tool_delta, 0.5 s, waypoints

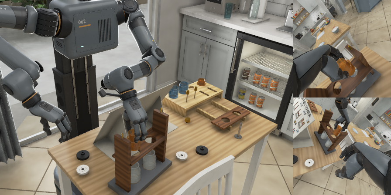R -296 646 829, 0 100 0, 98 0 -18, 41, tips 17 18 124, 26 75 125, 6 76 125, -15 76 121. L -26 684 885, 0 100 0, -59 0 81, 40, tips 17 -21 123, 26 -78 124, 6 -78 125, -13 -42 57. Base. Camera 937, 2 51 86, 100 -3 0

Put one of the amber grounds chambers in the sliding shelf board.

R500500500500500500501t500500500i500500500r500500500 L501501513500500500485t501488498i499506499m500507498r500500500 B500500500
